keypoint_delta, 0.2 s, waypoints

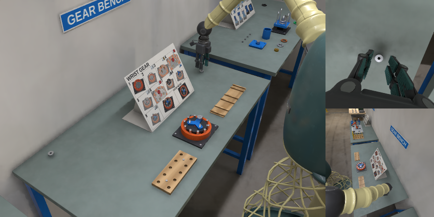R 236 961 1650, 1 100 -1, 67 0 74, 43. Base. Camera 1019, 0 62 78, 100 1 0

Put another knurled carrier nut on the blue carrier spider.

R501512498498500501498500501 B500500500
